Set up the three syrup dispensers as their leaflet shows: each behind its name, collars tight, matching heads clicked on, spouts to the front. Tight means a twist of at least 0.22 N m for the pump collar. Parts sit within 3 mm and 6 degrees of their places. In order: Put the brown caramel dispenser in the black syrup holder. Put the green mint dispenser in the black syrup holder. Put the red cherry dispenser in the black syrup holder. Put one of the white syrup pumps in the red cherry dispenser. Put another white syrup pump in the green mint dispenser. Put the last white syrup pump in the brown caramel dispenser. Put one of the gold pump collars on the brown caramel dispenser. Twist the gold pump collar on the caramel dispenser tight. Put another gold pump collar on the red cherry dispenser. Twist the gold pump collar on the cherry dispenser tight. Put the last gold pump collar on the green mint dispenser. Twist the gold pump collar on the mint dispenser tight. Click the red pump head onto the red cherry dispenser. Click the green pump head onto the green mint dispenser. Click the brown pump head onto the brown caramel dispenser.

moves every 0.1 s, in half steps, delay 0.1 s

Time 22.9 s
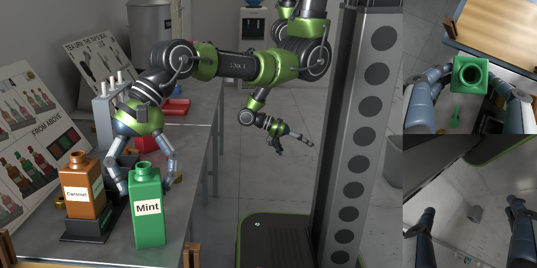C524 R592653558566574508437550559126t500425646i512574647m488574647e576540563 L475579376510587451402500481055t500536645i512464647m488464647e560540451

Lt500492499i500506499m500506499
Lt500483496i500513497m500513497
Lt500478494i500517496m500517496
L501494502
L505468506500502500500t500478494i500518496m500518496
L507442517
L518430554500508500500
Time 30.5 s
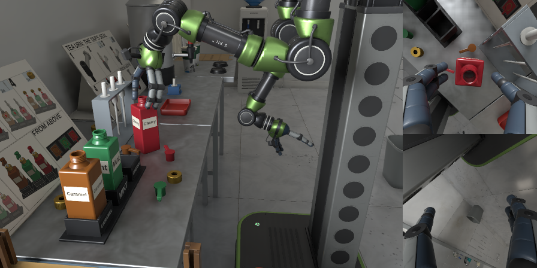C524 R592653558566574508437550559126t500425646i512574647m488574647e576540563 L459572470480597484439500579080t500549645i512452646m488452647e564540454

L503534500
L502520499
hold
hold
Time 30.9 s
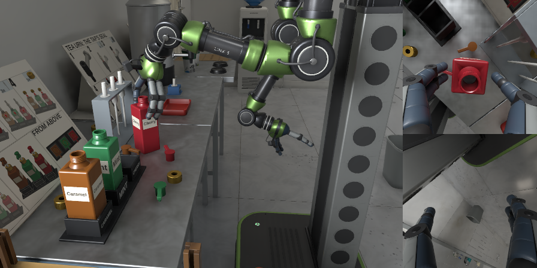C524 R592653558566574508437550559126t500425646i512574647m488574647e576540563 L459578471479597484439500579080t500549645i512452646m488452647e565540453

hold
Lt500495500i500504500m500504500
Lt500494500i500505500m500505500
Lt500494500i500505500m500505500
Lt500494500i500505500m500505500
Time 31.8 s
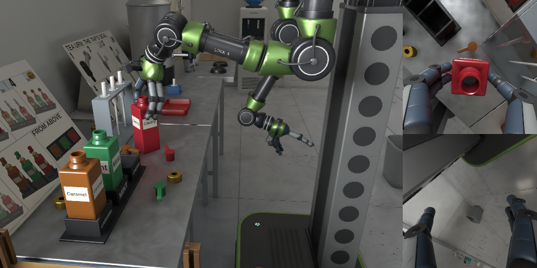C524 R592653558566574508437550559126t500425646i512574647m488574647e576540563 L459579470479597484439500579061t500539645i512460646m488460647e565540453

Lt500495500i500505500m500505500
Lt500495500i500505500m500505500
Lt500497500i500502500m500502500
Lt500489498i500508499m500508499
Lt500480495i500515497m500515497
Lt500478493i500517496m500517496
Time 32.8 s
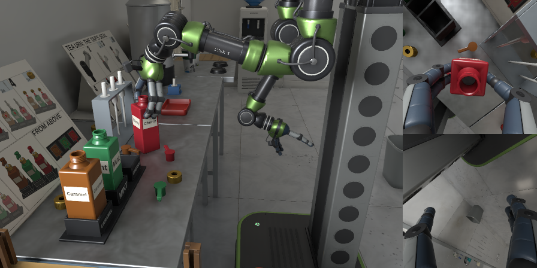C524 R592653558566574508437550559126t500425646i512574647m488574647e576540563 L459578470479597484439500579050t500532645i512465646m488465647e565540454

L483402427500448500500
L475420396499430498500
L471444379499422498500
L469472370499420498500
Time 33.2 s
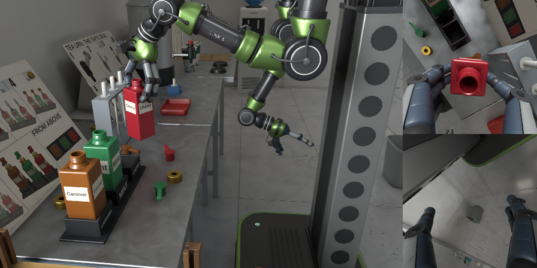C524 R592653558566574508437550559126t500425646i512574647m488574647e575540563 L456563461484597480422500563050t500532645i512465646m488465647e560540454

L469492368499422498500
L474514382499434498500
L479528404499450498500
L488528441497470500500
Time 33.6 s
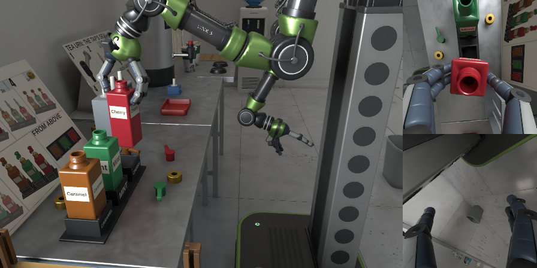C524 R592653558566574508437550559126t500425646i512574647m488574647e576540563 L451560440495597475403501524050t500532645i512465646m488465647e551539453

L495516470
hold
hold
hold
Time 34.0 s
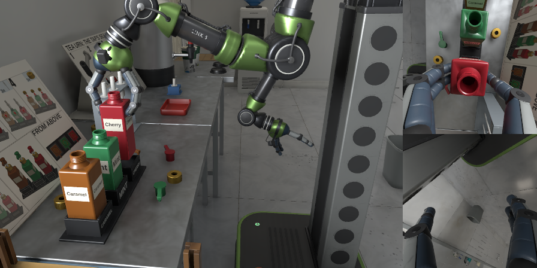C524 R592653558566574508437550559126t500425646i512574647m488574647e576540563 L449564432499597474401502511050t500532645i512465646m488465647e549539452

L500506500
L500514500501500502500
L500520500
L500520500
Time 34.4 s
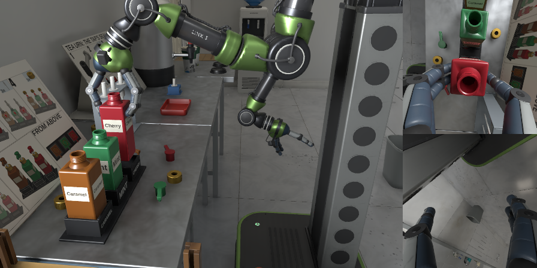C524 R592653558566574508437550559126t500425646i512574647m488574647e576540563 L449565432499597474401502511050t500532645i512465646m488465647e549539452

L503522500
L503524500
L503530500
L501534502
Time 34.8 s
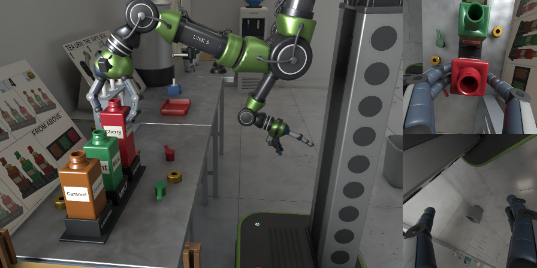C524 R592653558566574508437550559126t500425646i512574647m488574647e576540563 L449569432498597474401501511050t500532645i512465646m488465647e550539452

L501536502
L501532502
L503528500
L503520500
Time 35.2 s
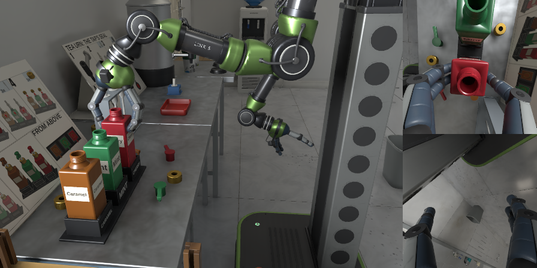C524 R592653558566574508437550559126t500425646i512574647m488574647e576540563 L449575432498597474401501511050t500532645i512465646m488465647e552539452

L502512499
hold
hold
hold
Lt500489498i500510499m500510499
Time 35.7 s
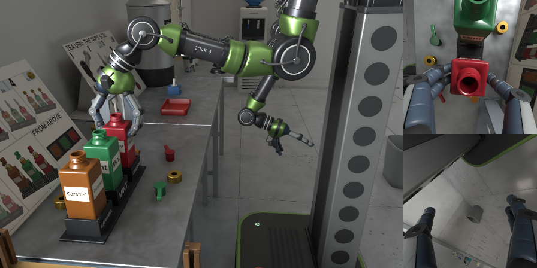C524 R592653558566574508437550559126t500425646i512574647m488574647e576540563 L449577432498597474401501511052t500533645i512464647m488464647e552539452

Lt500501500i500501500m500501500
Lt500501500i500499500m500499500
L503502500t500502500i500497500m500497500
Lt500503500i500496500m500496500
Lt500509500i500492500m500492500
Lt500510501i500494500m500494500
hold
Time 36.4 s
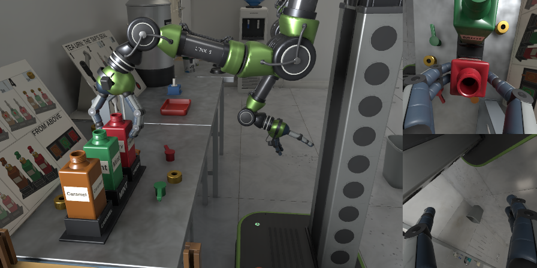C524 R592653558566574508437550559126t500425646i512574647m488574647e576540563 L449578432498597474401501511058t500536645i512461647m488461647e552539452

hold
Lt500501500
L500480500
L500446500
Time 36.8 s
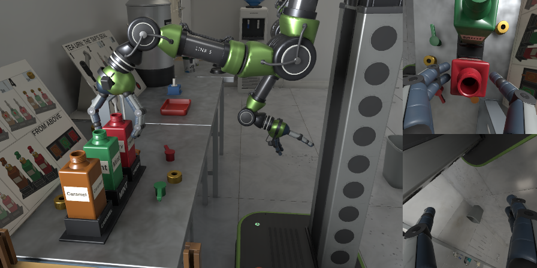C524 R592653558566574508437550559126t500425646i512574647m488574647e576540563 L449578432498597474401501511072t500545646i512456647m488456647e552539452

L499406508500502500500
L499374523503508500500
L492370555506516500500
L483386592509528498500
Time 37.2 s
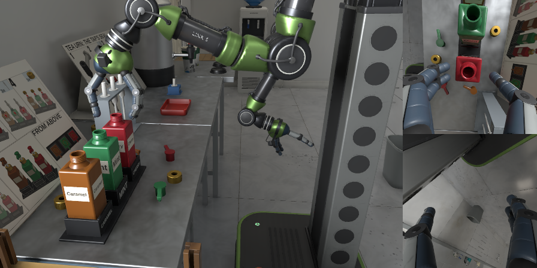C524 R592653558566574508437550559126t500425646i512574647m488574647e576540563 L449563434497597475401500513072t500545646i512456647m488456647e550539452

L476414627513536497500
L473438649514544495500
L471456658516548494500
L470470662517552493500
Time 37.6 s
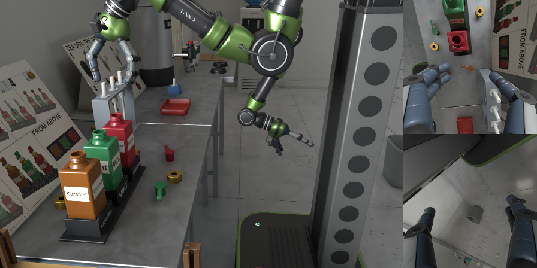C524 R592653558566574508437550559126t500425646i512574647m488574647e576540563 L445549454494598482406501533072t500545646i512456647m488456647e541537454

L470480665519552491500
L468488667518552490500
L468496667516550491500
L468502664513546491500
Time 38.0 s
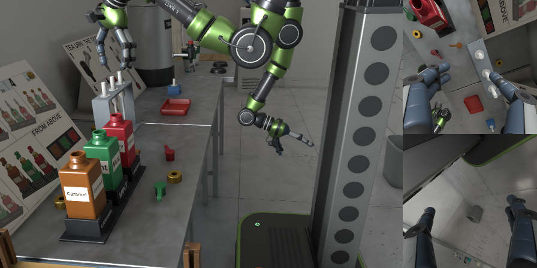C524 R592653558566574508437550559126t500425646i512574647m488574647e576540563 L440546478495600491417501556072t500545646i512456647m488456647e531533460

L472514650512538492500
L478524626510528494500
L484526588507518496500
L493518549
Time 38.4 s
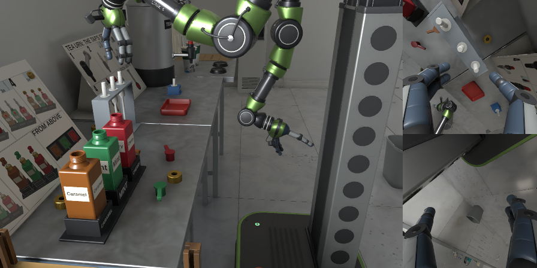C524 R592653558566574508437550559126t500425646i512574647m488574647e576540563 L435548505500600498433501575072t500545646i512456647m488456647e522528467

hold
hold
hold
hold
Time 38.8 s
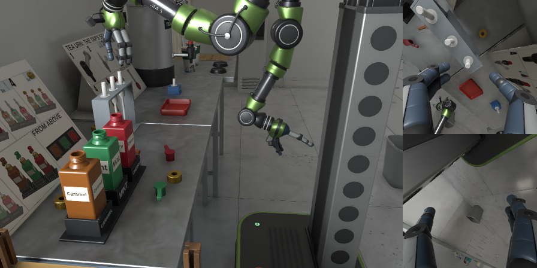C524 R592653558566574508437550559126t500425646i512574647m488574647e576540563 L434550510500600500435500576072t500545646i512456647m488456647e520527469

hold
L502524499t500496500i500504500m500504500
L500548497t500488500i500512500m500512500
L500562497t500488500i500512500m500512500
L502558499t500488500i500512500m500512500
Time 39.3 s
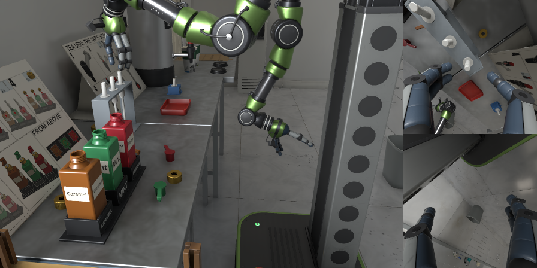C524 R592653558566574508437550559126t500425646i512574647m488574647e576540563 L434553510500600500435500576063t500541646i512460647m488460647e521528469

L502546499t500488500i500512500m500512500
L503534500t500494499i500505499m500505499
L503522500t500497500i500503500m500503500
Lt500496499i500503499m500503499
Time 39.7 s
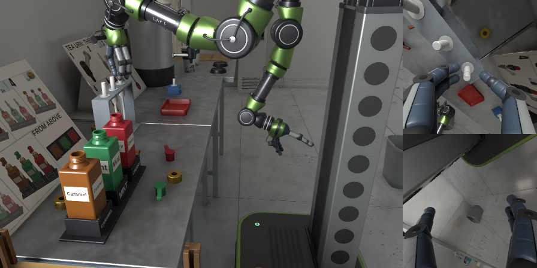C524 R592653558566574508437550559126t500425646i512574647m488574647e576540563 L434562510500600500435500576035t500526646i512474647m488474647e524529468

Lt500489497i500508498m500509498
Lt500498500i500501500m500501500
Lt500494498i500505499m500505499
Lt500505501i500498501m500498501
Lt500498501i500503501m500503501
Lt500499502
Li500504500m500504500
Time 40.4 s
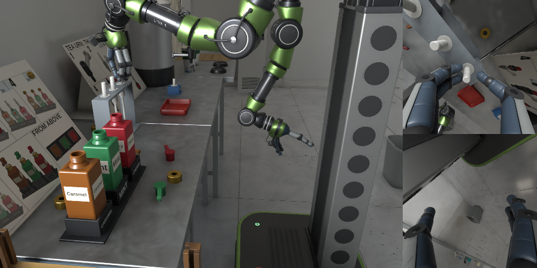C524 R592653558566574508437550559126t500425646i512574647m488574647e576540563 L434563510500600500435500576025t500521644i512479646m488479646e524529468

Lt500496500i500505500m500505500
Lt500495500m500505500
Lt500495500i500504500m500505500
Lt500495500i500505500m500505500
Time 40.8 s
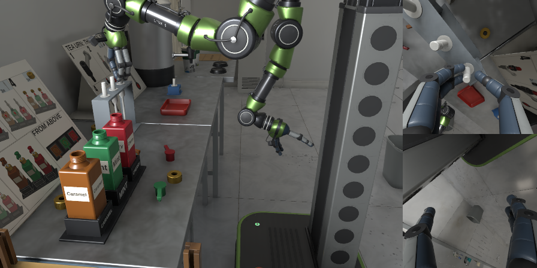C524 R592653558566574508437550559126t500425646i512574647m488574647e576540563 L434563510500600500435500576015t500516645i512484646m488484647e524529468

Lt500495500m500505500
Lt500495500i500505500m500505500
Lt500495500i500505500m500505500
Lt500501500i500505500m500501500
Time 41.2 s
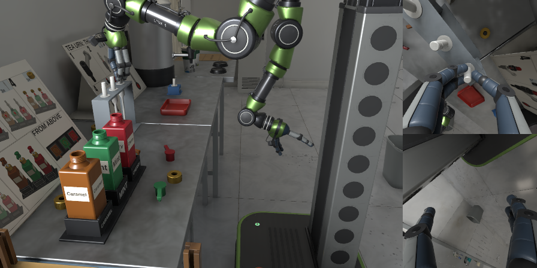C524 R592653558566574508437550559126t500425646i512574647m488574647e576540563 L434563510500600500435500576004t500510646i512489647m488490647e524529468

Lt500501500i500506500
Lt500498499i500504499m500502499
Lt500493498m500504499
L502500499t500491497i500504498m500506498
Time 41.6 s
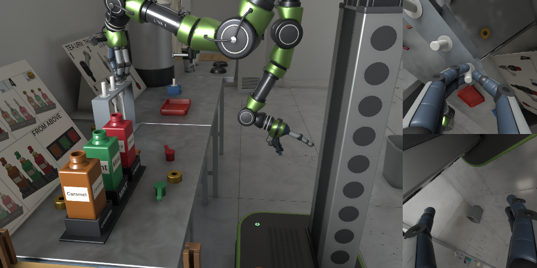C524 R592653558566574508437550559126t500425646i512574647m488574647e576540563 L434563510500600500435500576004t500511646i512491648m488490647e524529468

hold
L502480499i500505497
L502444499
L502400499
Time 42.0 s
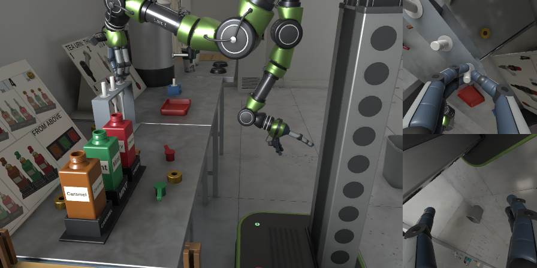C524 R592653558566574508437550559126t500425646i512574647m488574647e576540563 L434562510500600500435500576001t500509646i512490647m488491647e524529468

L502364499
L502340499
L502330499t500493497i500506498m500507497
L493340483501498502500i500507497
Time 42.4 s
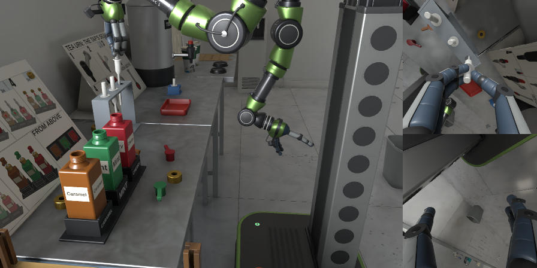C524 R592653558566574508437550559126t500425646i512574647m488574647e576540563 L434540510499600500435499576001t500509646i512490647m488491647e519526470

L477364453500494506500t500491496m500508497
L463400413500488516500
R502500499 L454434378504480529500t500493497i500506498m500506498
L460462351506474537500t500494497i500505498m500505498
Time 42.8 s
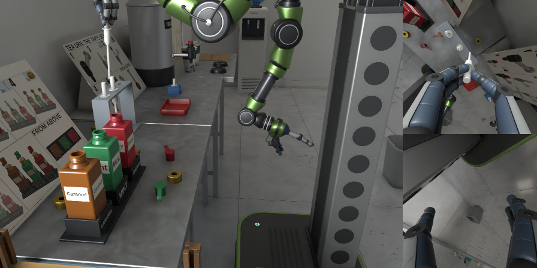C524 R592653558566574508437550559126t500425646i512574647m488574647e576540563 L429519501494600501432496574001t500509645i512491647m488491647e509520471

L475480335508470533500
L500488330507468523500t500493497i500506498m500506498
L522492331506466510500t500492497m500507497
L546498337506464498500i500507497m500508497
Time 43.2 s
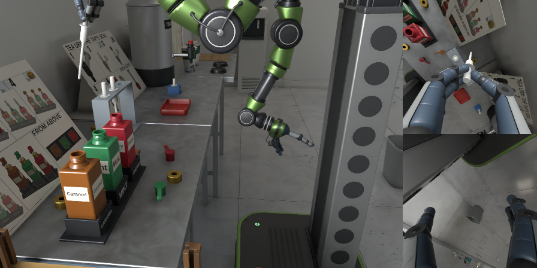C524 R592653558566574508437550559126t500425646i512574647m488574647e576540563 L425516475477597503423480561001t500509645i512490647m488491647e512524459

L565502344504464483500m500507497
L580506352500468470500
L590510360497470460500
L589516377496476459500
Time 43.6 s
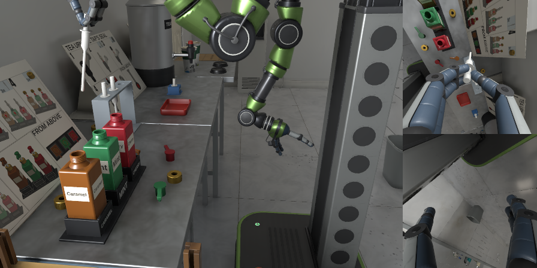C524 R592653558566574508437550559126t500425646i512574647m488574647e575540563 L435516449486599501411487544001t500509645i512491647m488491647e517527449

L579522399496480469500m500507497
L560522432497488479500
L536516463
Lt500493497i500506498
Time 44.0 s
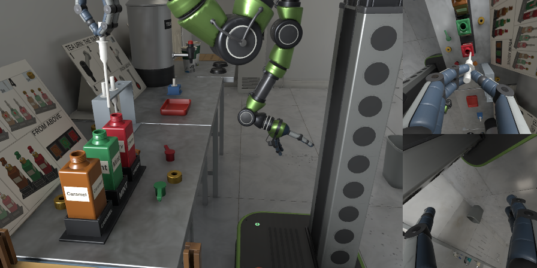C524 R592653558566574508437550559126t500425646i512574647m488574647e575540563 L447520433502600499406502535001t500509645i512491647m488491647e519527442

Lt500494497i500505498m500505498
hold
hold
L505502506t500494498
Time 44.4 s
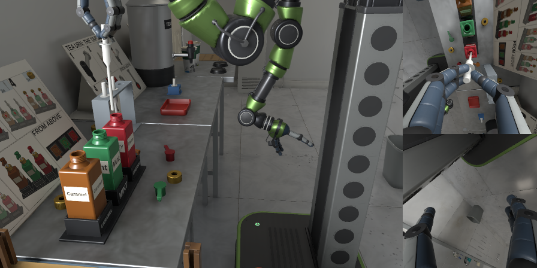C524 R592653558566574508437550559126t500425646i512574647m488574647e575540563 L448520432504600499406504534001t500509645i512491647m488491647e519527441

L506504510
L506508510
L504510507
L504512505
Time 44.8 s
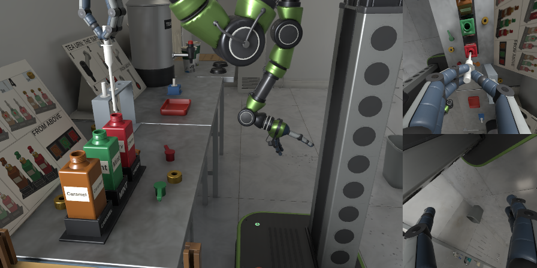C524 R592653558566574508437550559126t500425646i512574647m488574647e575540563 L449521433504600499406504534001t500509645i512491647m488491647e520528442

L504514502
L503516500
L503518500
hold
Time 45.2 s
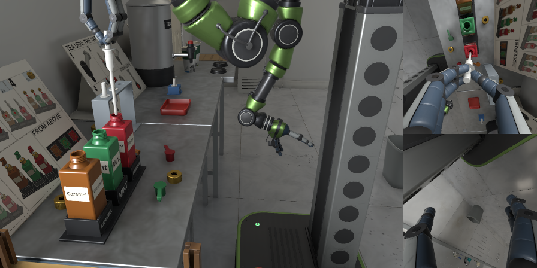C524 R592653558566574508437550559126t500425646i512574647m488574647e575540563 L449524433504600499406504534001t500509645i512491647m488491647e522529443

hold
hold
hold
L500520500503500500500
L499542498
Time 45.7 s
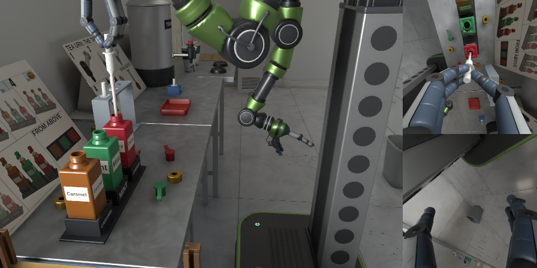C524 R592653558566574508437550559126t500425646i512574647m488574647e575540563 L449525433504600499406504534001t500509645i512491647m488491647e523529443

L499570496504498499500
L499588493506498500500
L500596494
L503592497503500500500
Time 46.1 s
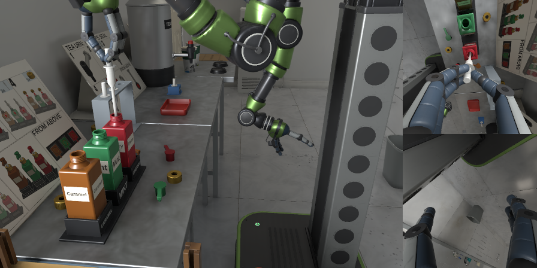C524 R592653558566574508437550559126t500425646i512574647m488574647e575540563 L448535433505600501406504534001t500509645i512491647m488491647e528532444

L503576500
L503560500
L501550502
L501546502
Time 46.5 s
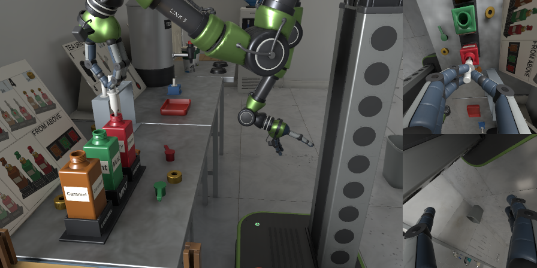C524 R592653558566574508437550559126t500425646i512574647m488574647e575540563 L448547432505600502406504534001t500509645i512491647m488491647e535535445

L503546500
L503544500
L503536500
L503530500
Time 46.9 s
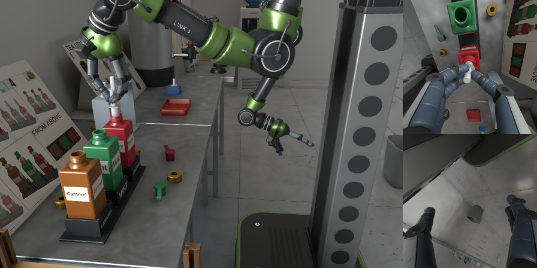C524 R592653558566574508437550559126t500425646i512574647m488574647e575540563 L448556432505600502406504534001t500509645i512491647m488491647e538536446

L501522502
L501514502
hold
L503502500
